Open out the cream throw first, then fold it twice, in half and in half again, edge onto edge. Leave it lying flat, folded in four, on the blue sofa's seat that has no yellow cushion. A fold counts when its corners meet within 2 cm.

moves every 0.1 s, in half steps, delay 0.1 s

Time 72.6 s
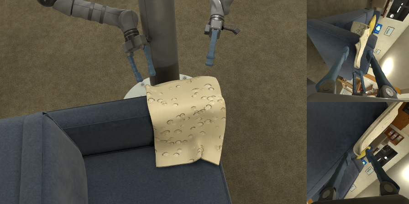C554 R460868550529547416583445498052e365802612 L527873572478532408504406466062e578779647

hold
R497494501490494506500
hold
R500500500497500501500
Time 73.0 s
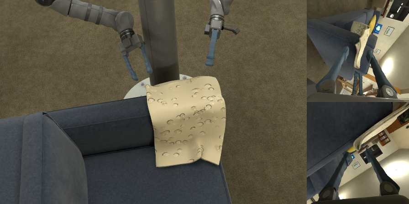C554 R457865551532535412589457516052e363801611 L527873572478532408504406466062e578779647

hold
hold
R511508474500500500493
R522516448
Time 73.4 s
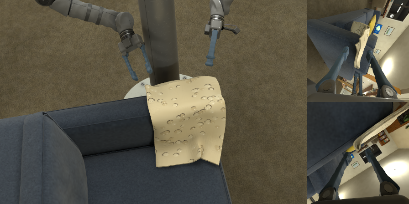C554 R457865551532534412589458516052e364801612 L527873572478532408504406466062e578779647

R526518432
R523518433
R517516441e523506460
R512512450502500501485e518504464
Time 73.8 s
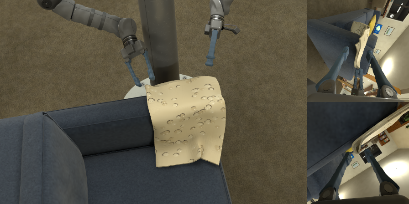C554 R460868542532534411589458516045e368803607 L527873572478532408504406466062e578779647

R504510466e511500474
R498506481502500501484
R493504492500500500500
R490502497500500500484
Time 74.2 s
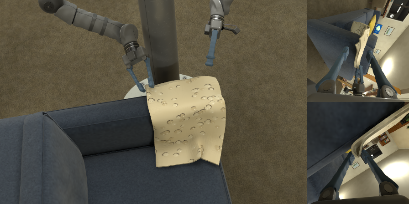C554 R462869536532534412589458516016e370803602 L527873572478532408504406466062e578779647

R489502499
R489502499
hold
R494502499
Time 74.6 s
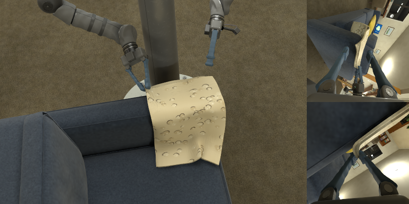C554 R460870536532534412589458516003e369803602 L527873572478532408504406466062e578779647

hold
R496500500502502496500
R495500502506506483500
R489500503512512468500
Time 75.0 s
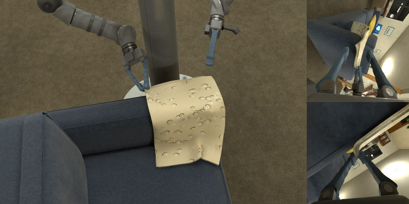C554 R459870536532534412589458516003e369803602 L527873572478532408504406466062e578779647

R486502506517518455500
R483502507518520448500
R485504508519522447500
R486504506520522445500
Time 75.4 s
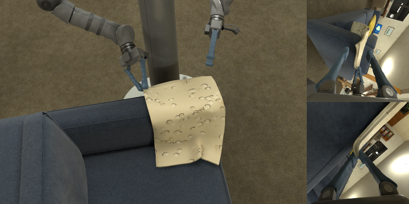C554 R458870536532534412580440506003e367803606 L527873572478532408504406466062e578779647

R486504509521522446500e492498520
R485504508520520445500
R487504507520520445500
R487506507520522445500
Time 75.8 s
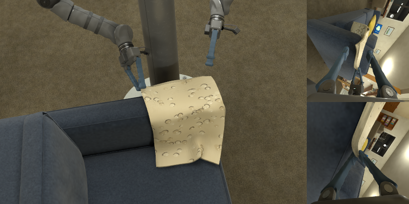C554 R455870537532534412558419490003e366803609 L527873572478532408504406466062e578779647

R489506508520522443500
R489506508520522448500
R493504505516516461500
hold
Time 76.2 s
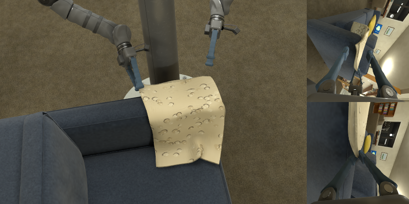C554 R454871538532534412530408475003e366803613 L527873572478532408504406466062e578779647

hold
hold
hold
hold
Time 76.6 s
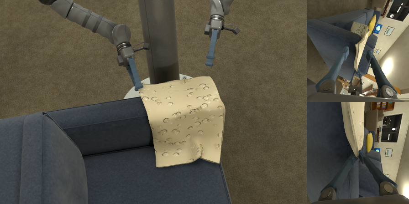C554 R453872539532535412520407471003e366803615 L527873572478532408504406466062e578779647

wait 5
R496502503499500497500 L496512478
R495502504500500496500 L492522455497500501500
R493504505501502494500 L488528435
R493502505 L487528430
R493504505503502495500 L487524430498500499500
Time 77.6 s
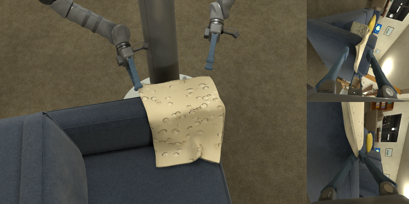C554 R453872539532534412519406471003e365803615 L526875567478531407505406467062e577782644

R493502505 L487522430
R495502506502502496500 L487518430
R495502506502502496500 L487514435
L491508452
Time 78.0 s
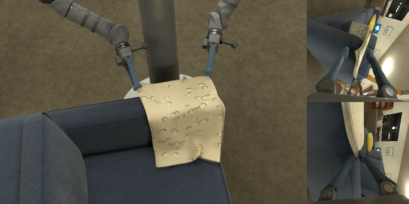C554 R452872540532534412516406469003e365802616 L523879556478530407504405468062e576788639

R496502503
hold
hold
hold
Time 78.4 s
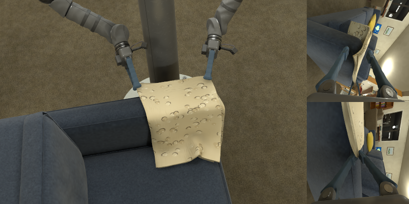C554 R451873540532534412515406469003e364802616 L522880550478530407504405468062e575790636

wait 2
L497498501500500500483
L495494502500500500461
L493492505
L495488506500500500460
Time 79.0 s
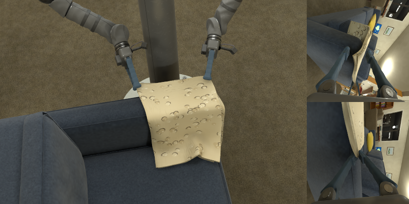C554 R451873540532534412515406469003e364802616 L522879551478530407504405468046e575790636

L495486506500500500467
L496484507e499490515
L498488508
L499488506
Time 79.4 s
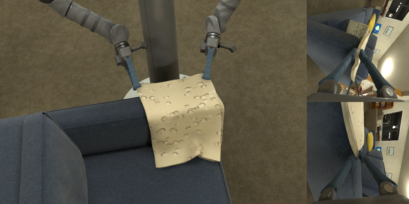C554 R451873540532534412515406469003e364802616 L521877551479530407504405468005e575789637

L499486502
L498482499
L500476496
L499470493
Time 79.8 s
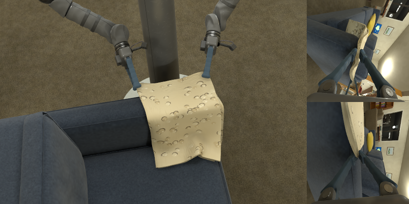C554 R451873540532534412515406469003e364802616 L521874551478531407504406468005e576787640

L500474496
L499484497
hold
hold
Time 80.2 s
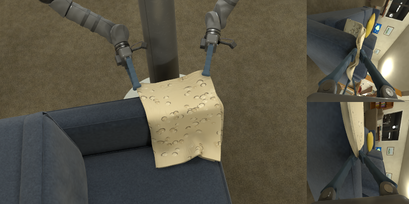C554 R451873540532534412515406469003e364802616 L521871551478531407504406468005e577785640

hold
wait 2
R496472482511504497500e482488491 L499478475515500501500
R492446467521508495500e468478483 L497456453530502502500
R492434460525510495500e464474479 L495444444537504503500
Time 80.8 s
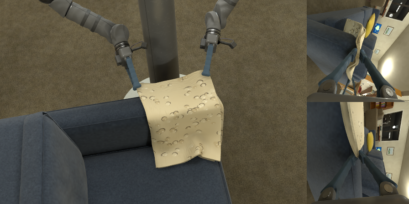C554 R451871539531536412514407467003e363801615 L521870549479534408504407465004e578783642

R493440465522508496500 L494446452533506506500e495466540
R496450473520506497500 L493452461526506507500e492478529
R495456475518506496500 L494456463522504505500e512486502
R494454472518506496500 L493454458522504505500e561490453
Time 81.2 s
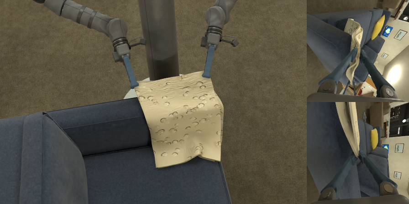C554 R450863534528545416511411456003e359798613 L521863542477548416505414449004e578779647

R494450468520506497500 L491452452527504505500e610488388
R493444461520508497500 L491450448531506505500e638484337
R492436451524508497500 L489448443538508504500e643474293
R489428438526508498500 L487440430544508502500e633460251
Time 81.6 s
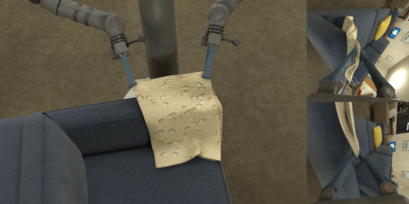C554 R449855529526553420507416447003e356796609 L520855534474557422507421439005e590777635

R488418424528508499500 L488430415548508502500e607448236
R486412414530508500500 L489422404552508500500
R485408407530508500500 L489418400552510500500
R487408408529508501500 L488414397551510502500
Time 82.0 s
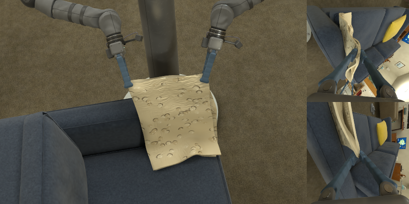C554 R447843518523563426504424435003e355791598 L517845521470573438506437423005e608771597

R488408410527506500500 L487412399546508502500
R489412420524506501500e509446399 L488412406539508502500
R490416427521506499500 L489412413530508502500
R493420435518506500500 L489416422521508502500
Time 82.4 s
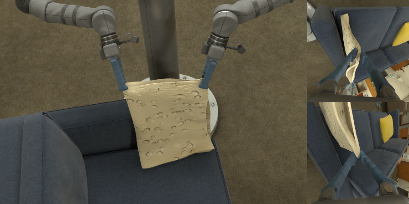C554 R444829504520573435501434425003e356785582 L516832505468586460501458409005e611762568

R493424440513506500500 L490420427517506502500
R494426443512506499500 L491424430512506502500
R494434450512506499500 L491432439511506501500
R495452466 L493450456
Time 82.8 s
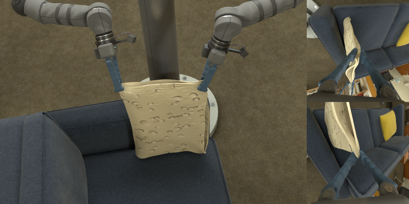C554 R443816493518579441498441419003e358775568 L514818492466589471498468405004e607759554

R498474483
L497490492502500501500
hold
hold
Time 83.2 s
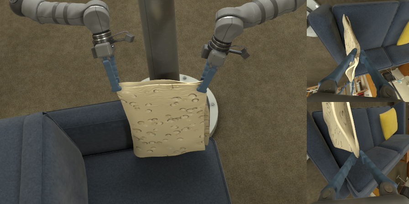C554 R443811490517581444497443418003e359772565 L514813488465590473496470405004e605759552

hold
hold
hold
hold
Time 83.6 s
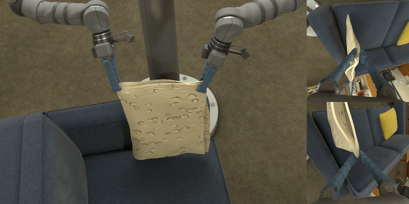C554 R443811490517581443497443418003e359772565 L513813487465590473497470405004e605759552

hold
hold
hold
hold
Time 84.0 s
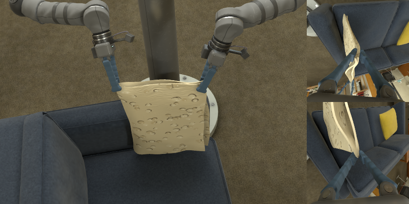C554 R443811490517581443497443418003e359772565 L513813488465590473497470405004e605759552

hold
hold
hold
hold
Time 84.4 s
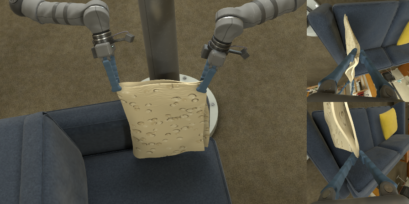C554 R443811490517581443497443418003e359772565 L513813488465590473497470405004e605759552

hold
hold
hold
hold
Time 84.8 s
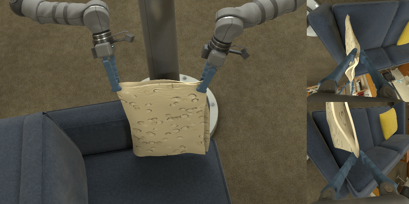C554 R443811490517581443497443418003e359772565 L513813488465590473497470405004e605759552

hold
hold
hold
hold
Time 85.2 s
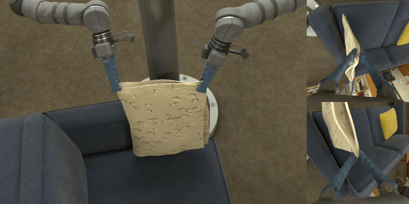C554 R443811490517581443497443418003e359772565 L513813488465590473497470405004e605759552

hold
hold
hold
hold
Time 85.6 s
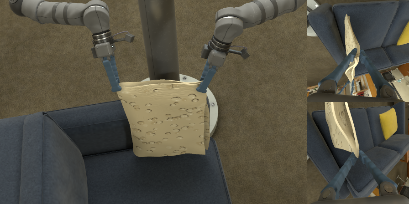C554 R443811490517581443497443418003e359772565 L513813488465590473497470405004e605759552

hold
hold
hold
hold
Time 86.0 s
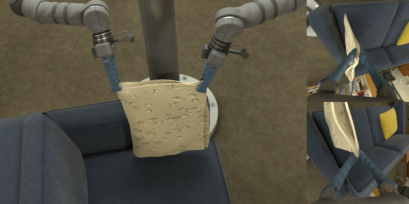C554 R443811490517581443497443418003e359772565 L513813488465590473497470405004e605759552

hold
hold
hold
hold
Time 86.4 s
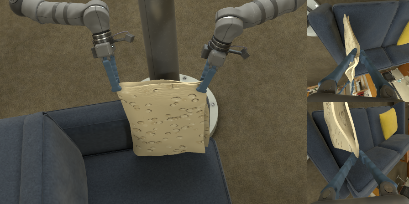C554 R443811490517581443497443418003e359772565 L513813488465590473497470405004e605759552

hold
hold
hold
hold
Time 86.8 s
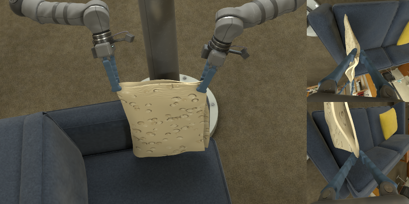C554 R443811490517581443497443418003e359772565 L513813488465590473497470405004e605759552

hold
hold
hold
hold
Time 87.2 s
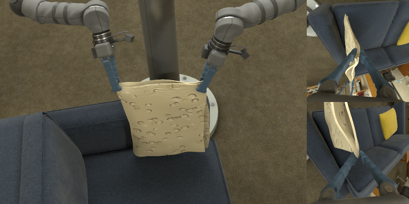C554 R443811490517581443497443418003e359772565 L513813488465590473497470405004e605759552

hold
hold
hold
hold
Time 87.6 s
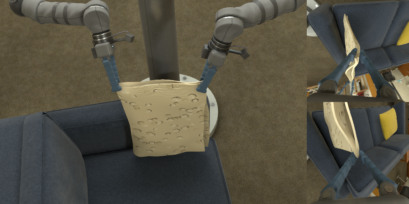C554 R443811490517581443497443418003e359772565 L513813488465590473497470405004e605759552

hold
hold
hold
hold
R499522472497502501500 L500522473496500500500
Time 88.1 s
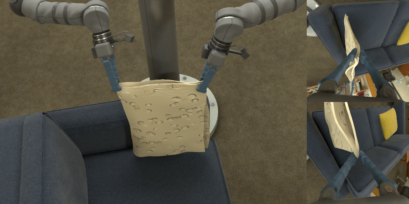C554 R443811490517581443497443418003e359772565 L513813488465590473497470405004e605759552

R497542445493502501500 L500542444491500500500
R497562419491500500500 L498562418488500501500e461566493
R497566411489500499500 L496566408484500501500e454572492
R496566408487500500500 L497566406482500500500e452570493
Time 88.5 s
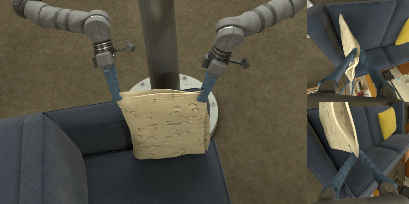C554 R442817481517579441497441419003e361774565 L513819479464589470496467406004e603764551

R497566406487500500500 L498564404482498500500e450566492
R495564405484500501500 L499564402482498500500
R496564403484500501500 L497562402482498500500
R495564405484500501500 L497562402480500499500
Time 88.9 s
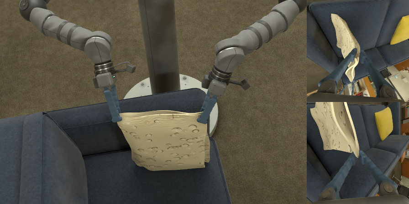C554 R442827467517575436497436424003e367778563 L513830464464586463497459409004e595775549

R495564405484500501500 L497562402479500501500
R497566411482500500500 L497564406479500501500
R497568415482500500500 L497566411479498501500
R497570419481500502500 L498568416479498501500
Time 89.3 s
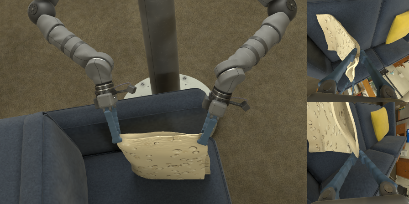C554 R441837452517570430497430429003e374780559 L512840449464582455496451413004e586782547

R496570421481500502500 L498570420479498501500
R496570421479500501500 L498570420479500501500
R497568427481500502500 L498566425482500500500
R497550449 L500548444487498500500
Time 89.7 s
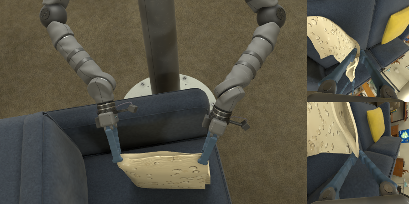C554 R441848439516563424497423436003e385783556 L512851437463577447497442418004e577788544

R499530472 L501526467491498500500
R498512490496500500500
R499504497
hold
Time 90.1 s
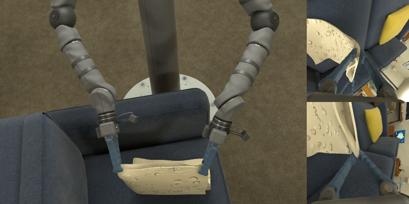C554 R440853434516560421498421439003e393784554 L512855431464574444497439421004e571790542

hold
hold
hold
hold
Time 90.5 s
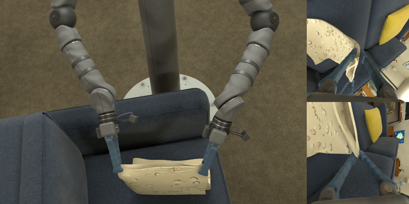C554 R440854434516559421498420440003e394784554 L512855431464574443497439421004e571790542

hold
hold
hold
hold
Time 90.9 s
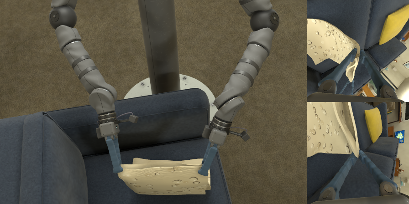C554 R441854434516559421498420440003e394784554 L512855431464574444497439421004e571790542

hold
hold
hold
hold
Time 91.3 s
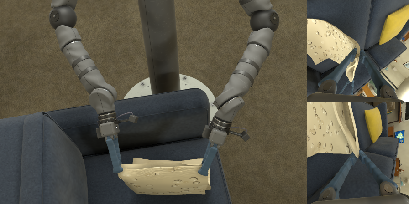C554 R441854434516559421498420440003e394784554 L512855431464574444497439421004e571790542

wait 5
R504534505506500501500 L503534506497498501500
R508568511513498500500 L509568514
R513596518518496500500 L513596523496496500500
R511602526521496499500 L515602528
R510598537521498499500 L512600538496496500500
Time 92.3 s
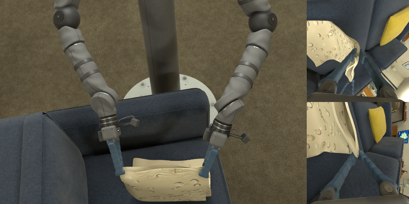C554 R442864436518564425499424435003e401783552 L513865433464573442498438422004e569793544

R507592547522500500500 L511600548496498500500e481534537
R506588557522500500500 L509596556494498499500
R507584565522500500500 L508592563
R505582568522500500500 L509586565494500499500
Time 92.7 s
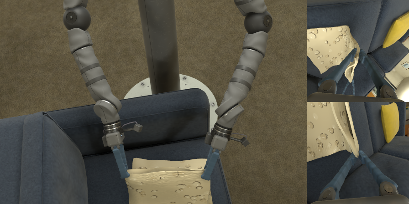C554 R443878443518572433499432426003e409784552 L514881441465572440499436423004e566798550

R507576569521500499500 L507582565496500500500
R504570567520500501500 L505576564495500502500
R504562563518500500500 L505568559
R505554559516500499500 L505560556495500502500
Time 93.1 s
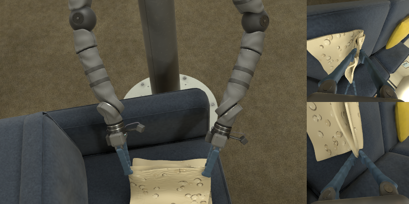C554 R444889452518578440499439420003e412786554 L515892449465571439499434425004e565801554

R505548556516500499500 L504554554
R502544553513500500500 L501550555497502501500
R502544553513500500500 L502548553496502503500
R501544555512500499500 L502548553
